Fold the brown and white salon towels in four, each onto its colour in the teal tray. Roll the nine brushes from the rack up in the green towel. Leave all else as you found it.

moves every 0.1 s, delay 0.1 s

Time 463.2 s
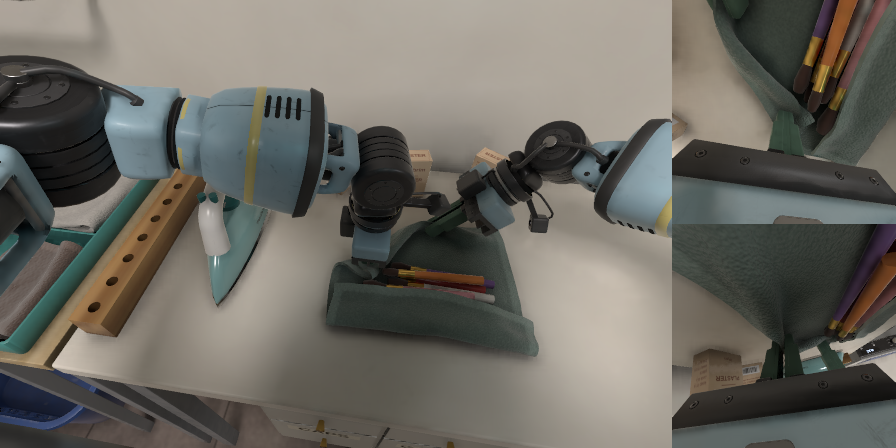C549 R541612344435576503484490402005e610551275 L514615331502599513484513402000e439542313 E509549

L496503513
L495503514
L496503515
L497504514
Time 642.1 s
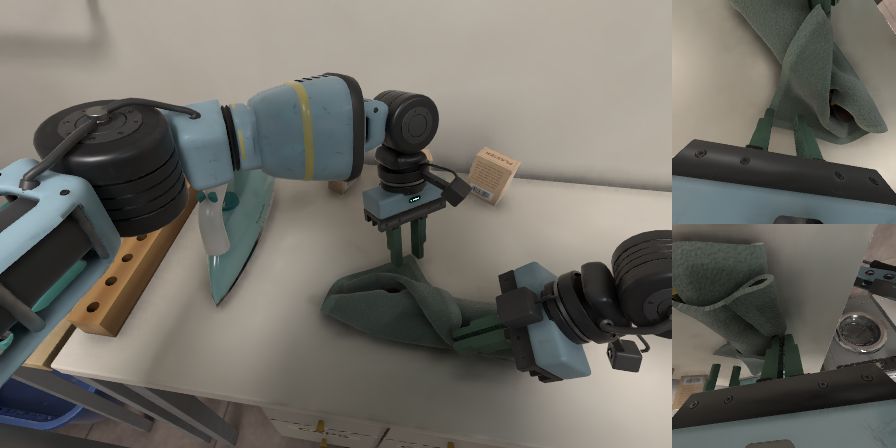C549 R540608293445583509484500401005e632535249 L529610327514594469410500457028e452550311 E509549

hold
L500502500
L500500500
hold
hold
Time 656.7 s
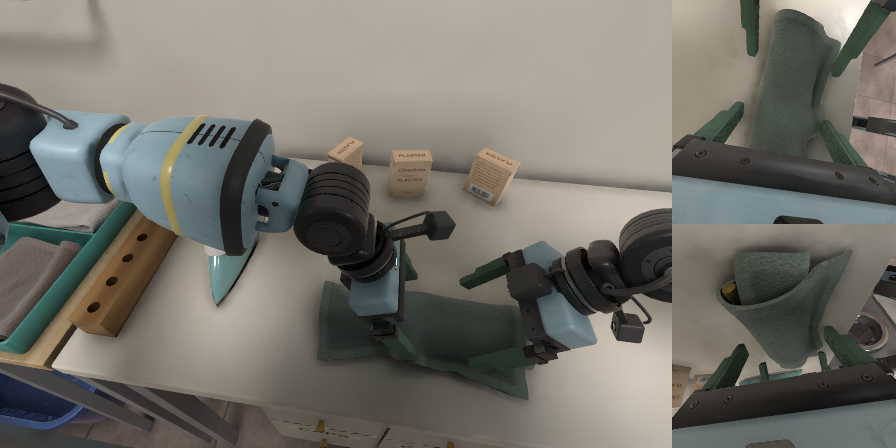C549 R545609300444583509484500401106e632536249 L527609303548587492483500401106e425546312 E509549

R490516501 L502516499
R494510501 L501510499
hold
hold
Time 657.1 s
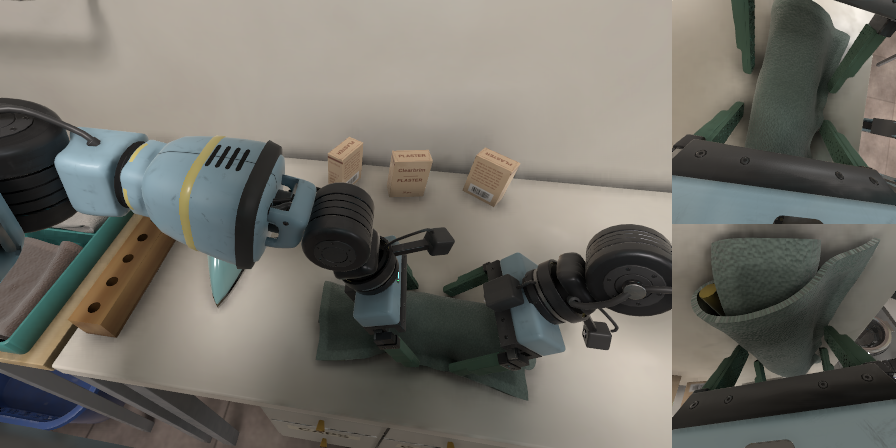C549 R541615301444582509484500401106e629538254 L528615303549587492483500401106e426550312 E509549

R500500500
R500500500500500500496 L500500500500500500496
R500499500 L500499501
R500499500500500500492 L500499501500500500496
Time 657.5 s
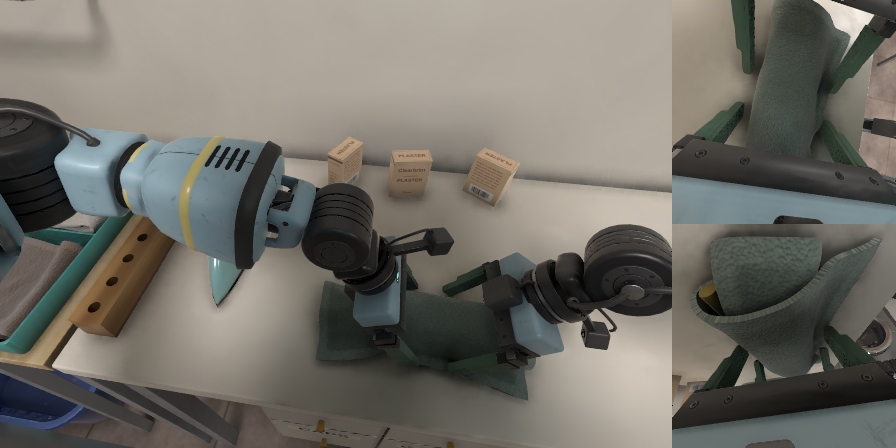C549 R541615301444582509484500401106e629538255 L528615303549587492483500401102e426550312 E509549

R500498501 L500498501
R500498501500500500494 L500498501500500500494
R500499501
R500500501 L500500501
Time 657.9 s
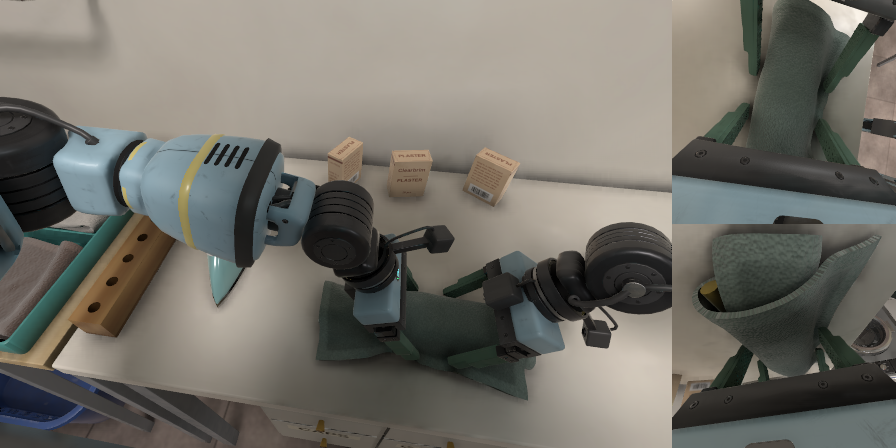C549 R541614301444582509484500401092e629538254 L528614303549587492483500401092e426550312 E509549

R500500501500500500494 L500500501500500500494
R500500501
R500500501500500500493 L501500501500500500494
R500500501
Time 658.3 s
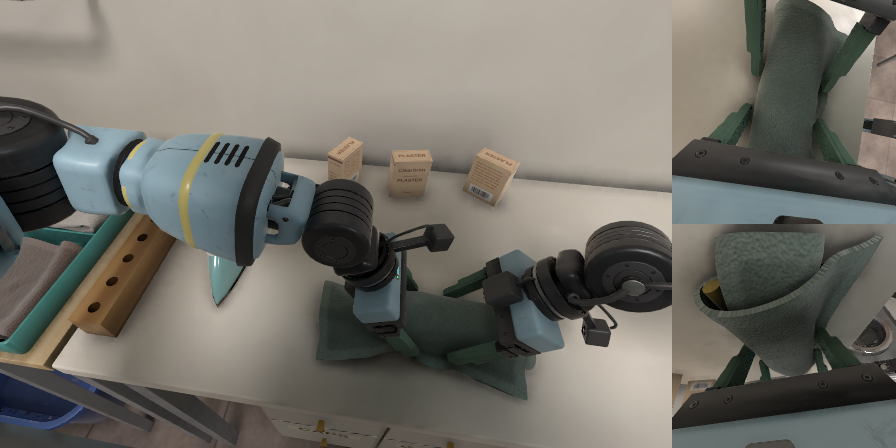C549 R541614301444582510484500401086e629538255 L528614304549587492484500401086e426550312 E509549

R500500501
L500500500
hold
R500500500500500500497 L500500500500500500496
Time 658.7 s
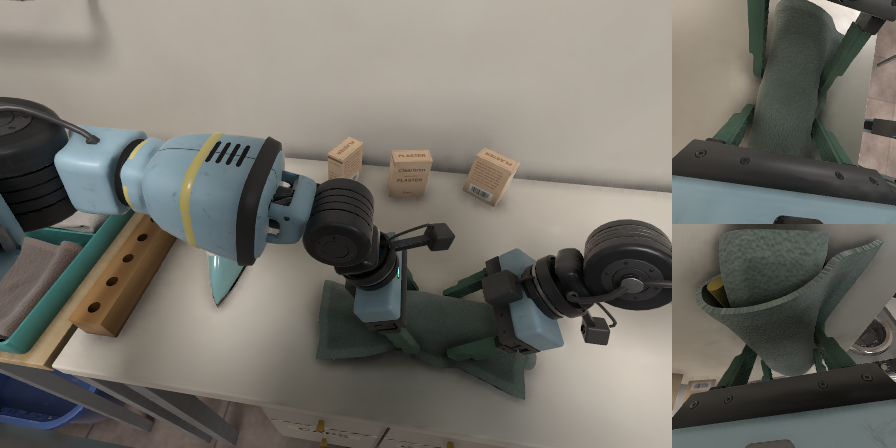C549 R541614302444582510484500401079e629538255 L528614304549587492483500401080e426550312 E509549

hold
R500499500500500500497 L500499501500500500496
hold
hold
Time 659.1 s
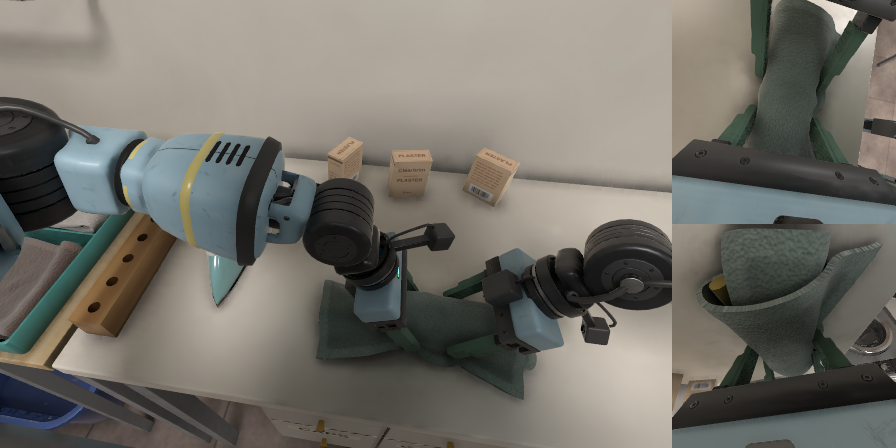C549 R541614302444583510484500401074e629538255 L528614304548587492483500401073e426550312 E509549

L500500500
R500500500500500500496 L500500500500499500496
hold
L500500500
